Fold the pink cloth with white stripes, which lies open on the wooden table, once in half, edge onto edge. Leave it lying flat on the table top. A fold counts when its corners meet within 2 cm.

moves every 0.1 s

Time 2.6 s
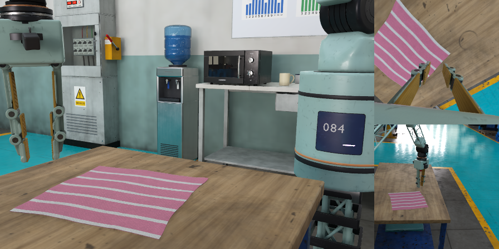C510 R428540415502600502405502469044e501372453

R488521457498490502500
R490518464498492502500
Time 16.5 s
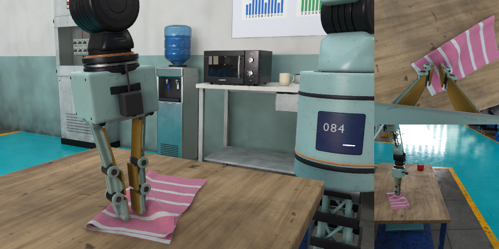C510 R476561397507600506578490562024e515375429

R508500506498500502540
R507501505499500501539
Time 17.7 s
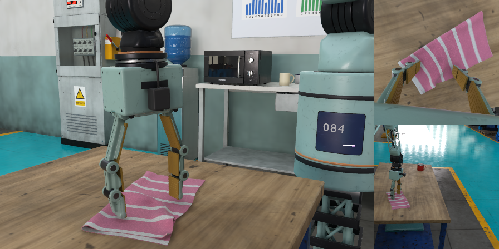C510 R483559403504600503578495562110e518368432

R500465500501500499504
R500458500
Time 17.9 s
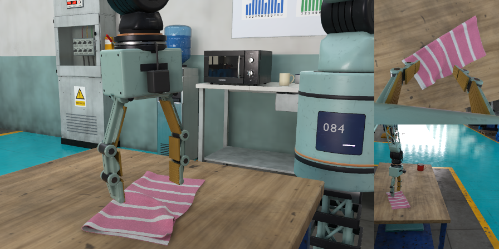C510 R483553403504600503578495562114e521363434

R500458500500500500504
R500459500
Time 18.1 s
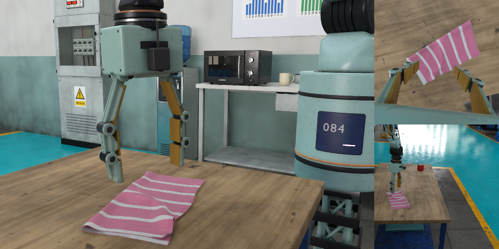C510 R483542402503600502578496562118e525357437

R500460500
R500466500
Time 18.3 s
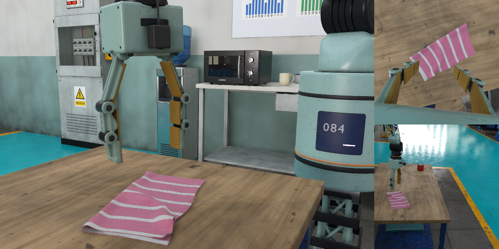C510 R483536402503600502578497562118e529351440

R500473500
R500485500
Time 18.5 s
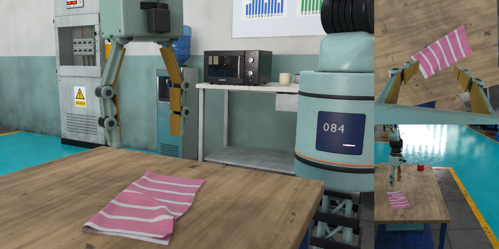C510 R483529403503600502578496562118e532347443

R500496500501500499503
hold
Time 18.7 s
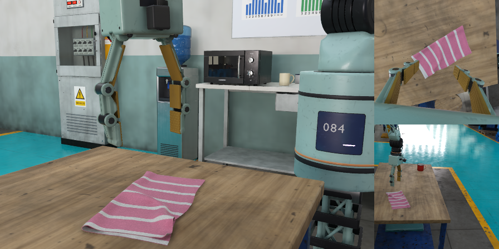C510 R483528403503600503578495562118e532346443

hold
hold
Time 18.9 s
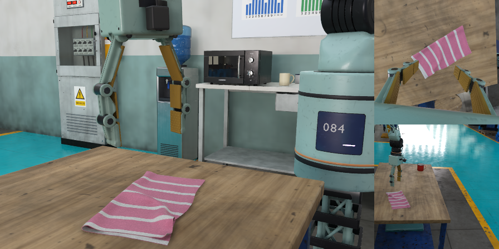C510 R483528402504600503578495562121e532347443

hold
hold
R511502501500506500491
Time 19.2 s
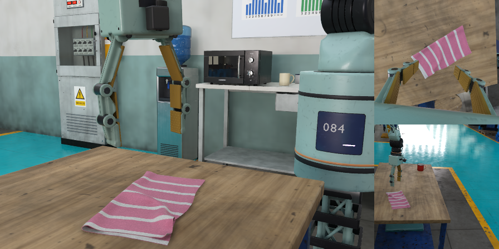C510 R484529403504600503579495561121e532347443

R522506502500512500479
R530510502500516500500
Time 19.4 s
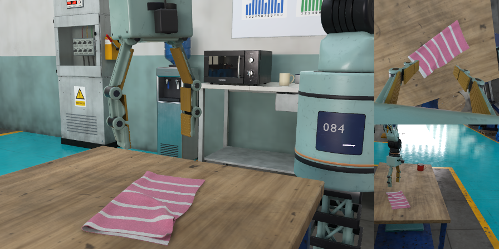C510 R489530403504600503585495553112e534346442

R531513502500518500471
R531516502500519500500
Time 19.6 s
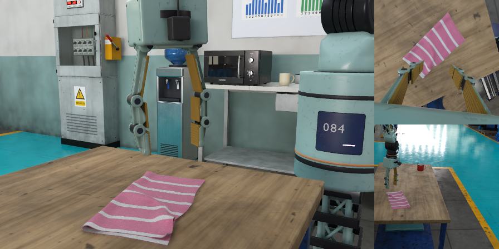C510 R496533403504600502591496540089e535346441

R530518502500519500486
R526521502500519500500
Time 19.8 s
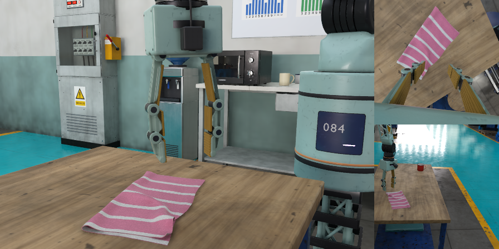C510 R502537404503600502596496527077e537346438

R523522502499519500490
R520524502499519500500
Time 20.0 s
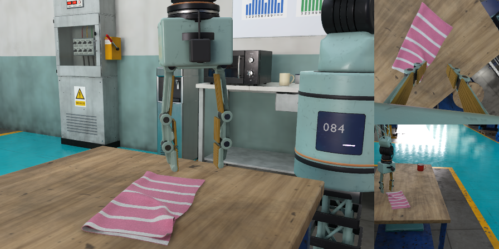C510 R507542404503600501599497513070e537348436

R517527502500519500500
R514529501500519500500
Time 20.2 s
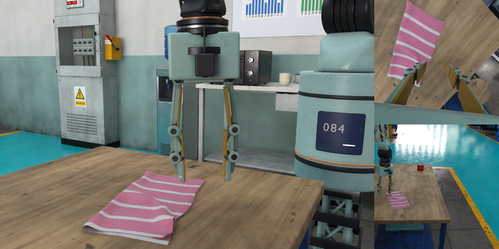C510 R510548405503600501600497499070e536351433

R511529500499519500500
R507528501499517500500
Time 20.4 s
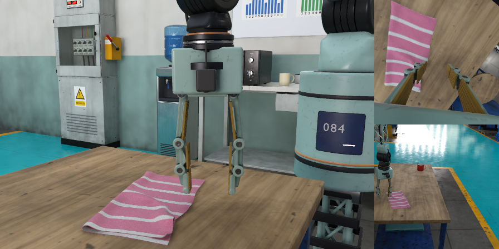C510 R512554405502600500599498485070e534355429

R503526501500515500500
R502519500500509500500
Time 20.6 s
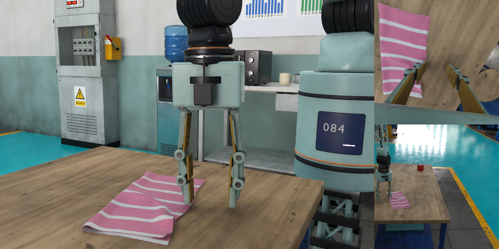C510 R512559405503600500597497475070e532360427

R501512500
R501506500
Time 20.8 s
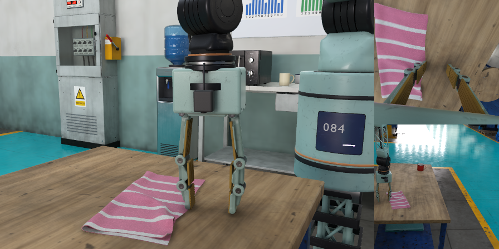C510 R513561405502600500597498474070e530362425

hold
R503502499
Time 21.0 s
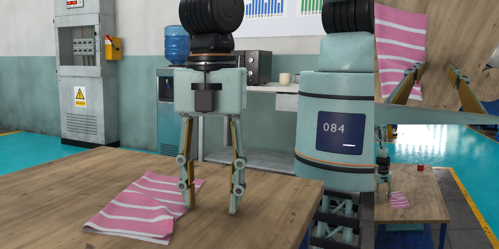C510 R513561405502600500597498474070e531362425

R505502498
R506502498
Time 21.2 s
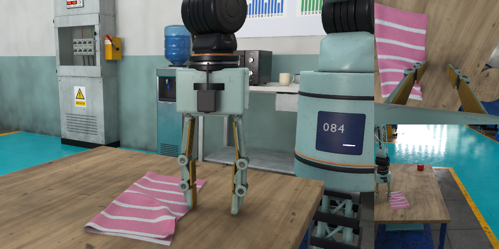C510 R514561405502600500597498474070e531362424

R505502499
R503502499
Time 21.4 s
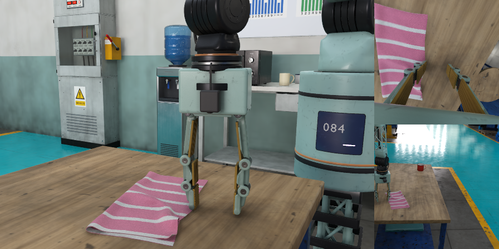C510 R515561404501600500597499474070e532362424

hold
hold
hold
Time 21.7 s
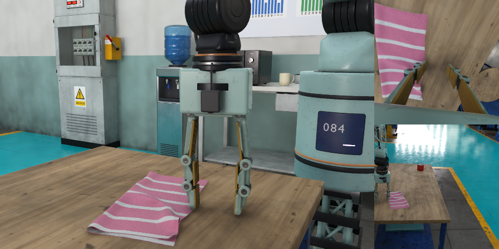C510 R515561404501600500597499474070e532362424

R499494500500496499500
R498486499500492499500
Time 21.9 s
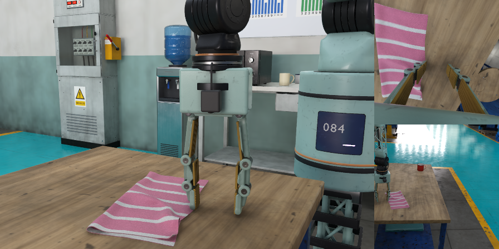C510 R515561404501600500597499475070e533361424

R497481499499487499500
R496483498499483499504
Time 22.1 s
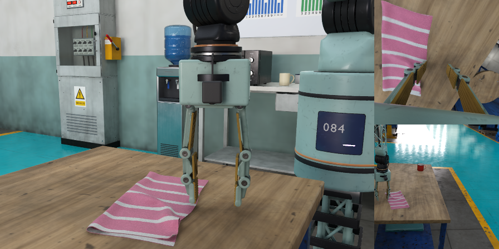C510 R515556404502600499599498485070e534358426

R495485497500482500500
R494486496500482500506
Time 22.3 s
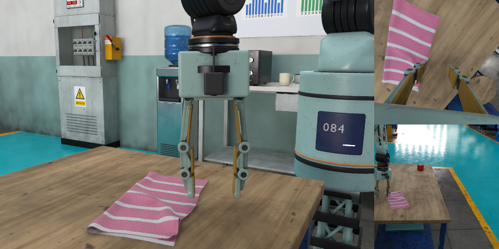C510 R513553403502600499600498498070e535355428

R493488496500481500500
R492490496500481500500
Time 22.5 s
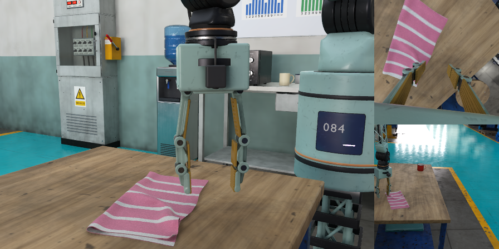C510 R512551403502600499599498512076e536354429

R491492495500482500500
R491493495500482501505
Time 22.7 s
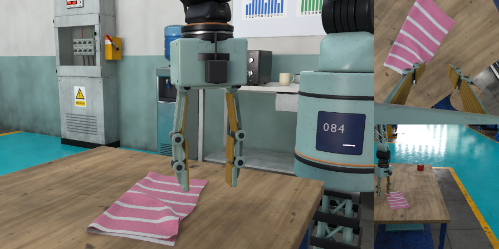C510 R510549402502600500597498525076e536353430

R490495495500482501500
R491496495500482501500
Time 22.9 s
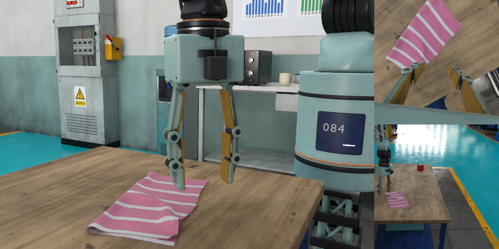C510 R508547400502600500592499538081e536352430

R489498495500482500503
R489499494500482500505
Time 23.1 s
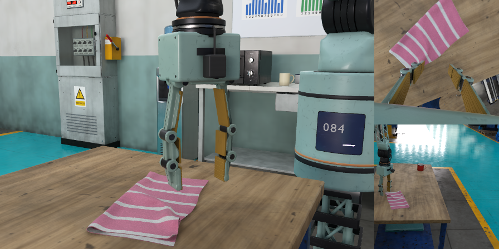C510 R506547399502600500586499550084e536353431

R489500494499482500500
R490501494499482501503
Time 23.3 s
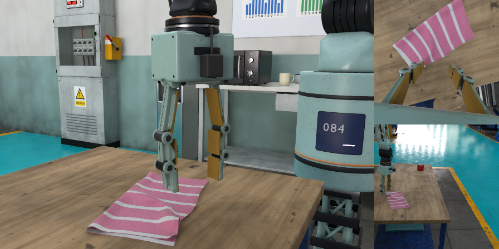C510 R504547398502600500579498562086e535354431

R490502494499482501500
R490504494500482501500
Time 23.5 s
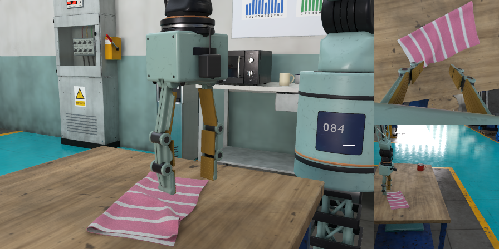C510 R502547397502600500570499572089e534354430

R490505495500482501500
R490506495499482501500
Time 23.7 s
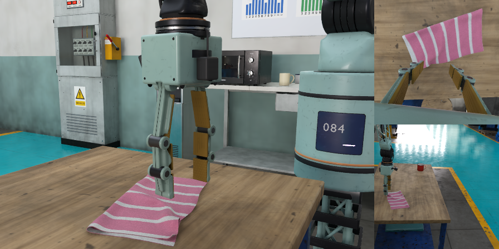C510 R500548396501600500559499580089e533356430

R491508495499482501500
R492509495499482501500
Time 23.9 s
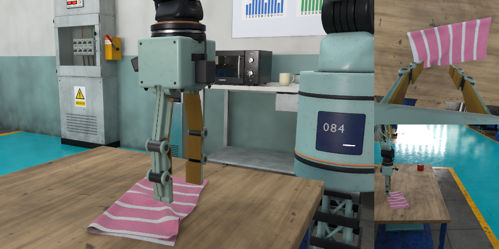C510 R498550395501600500548500588089e532358429

R493509496500482501500
R493510497500482501500
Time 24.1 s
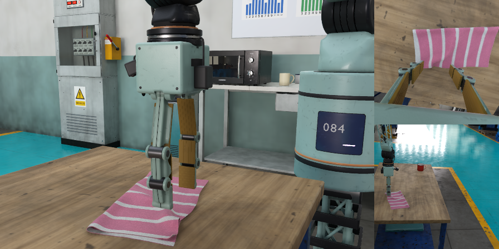C510 R496552394501600500536500593089e530360428

R494512497499482501500
R495514497499482501500
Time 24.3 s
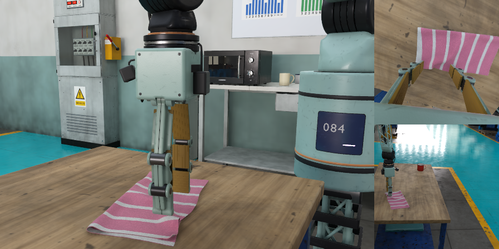C510 R495554393501600500526500597089e529362427

R496515498499484501500
R497517499500488501500
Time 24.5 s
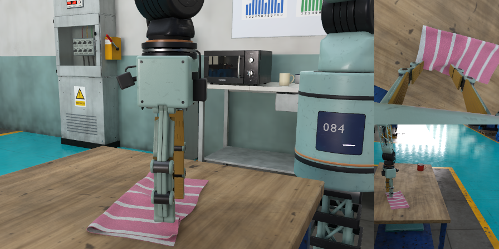C510 R494557392500600499510501599089e527364426

R499515500500493500500
R500511500
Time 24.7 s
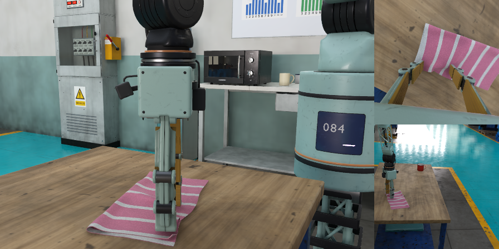C510 R494561392500600500504500600089e526367424

R500506500
R500503500500501501505
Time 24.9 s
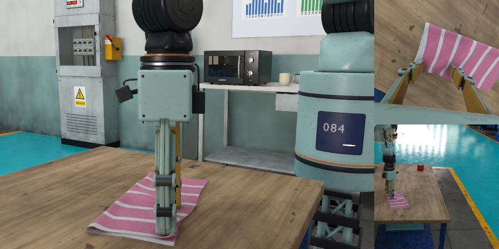C510 R494562392500600499504501600089e525368424

R500503499
R500503498499500500509
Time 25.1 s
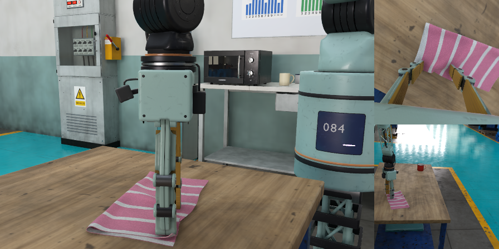C510 R494562392500600500504500600091e526368424

R500504498
R500503498
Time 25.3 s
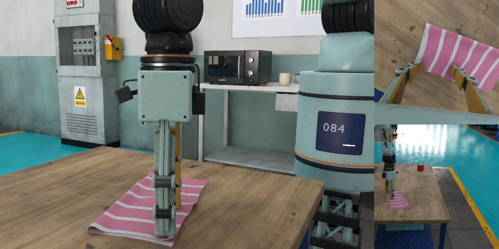C510 R494562392500600499504501600098e526368424

hold
hold
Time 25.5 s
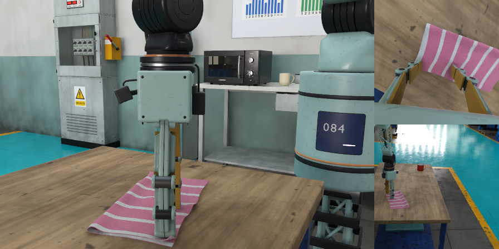C510 R494562391500600500504500600099e526368423

hold
hold
R501499500
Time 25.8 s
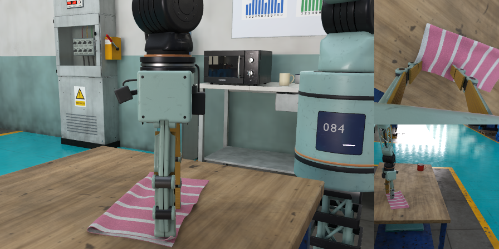C510 R494562391500600499504501600099e526368423

R501492500
R500478500
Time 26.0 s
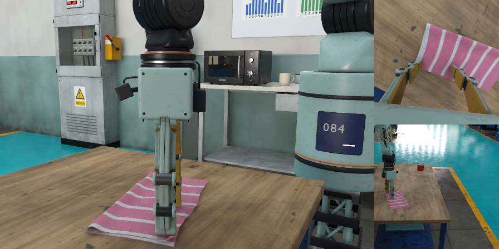C510 R494561391500600499504501600098e526367424

R500465500500500500507
R500457500
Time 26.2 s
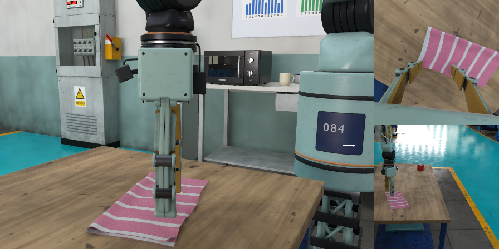C510 R494551392500600499504501600098e529362427

R500458500500500500513
R500459500
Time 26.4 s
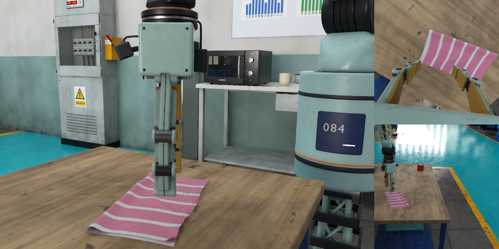C510 R494543392499600498504502600111e533355430

R500460500501500499505
R500465499
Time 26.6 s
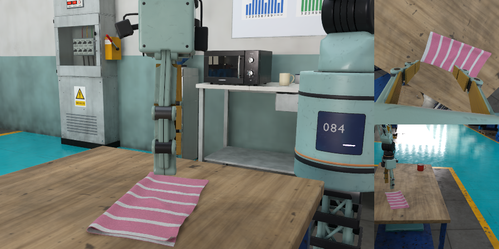C510 R494534391499600499504501600114e537349434

R499473499
R500485500
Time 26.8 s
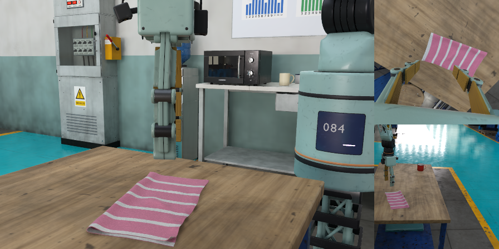C510 R494529391500600499504501600114e539346436

hold
hold
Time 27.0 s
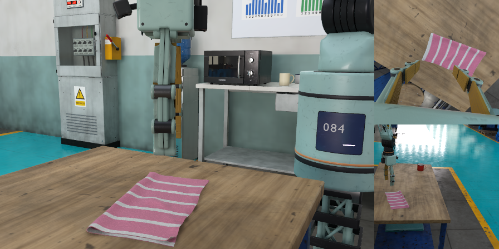C510 R494529391500600499504501600114e540345437

hold
hold
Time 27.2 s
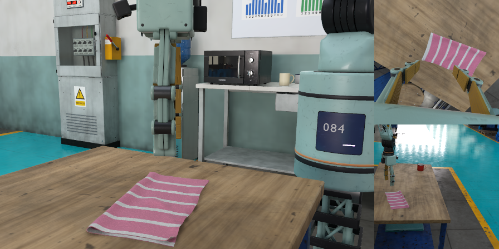C510 R494529391500600499504501600114e540345437

hold
hold
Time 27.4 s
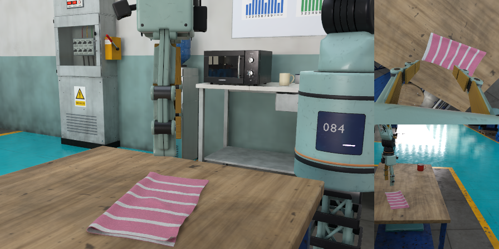C510 R494529391500600499504501600114e540345437

hold
hold
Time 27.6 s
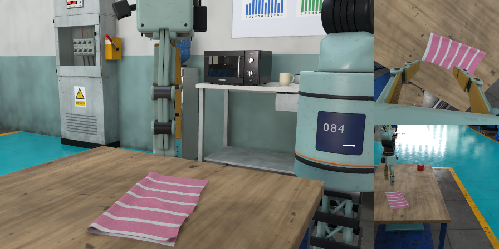C510 R494529391500600499504501600114e540345437

hold
hold
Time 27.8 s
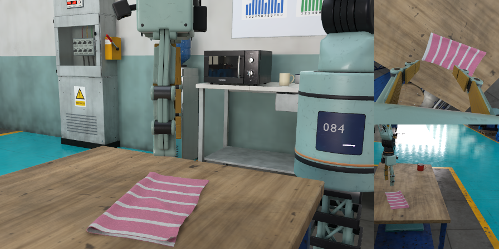C510 R494529391500600499504501600114e540345437

done
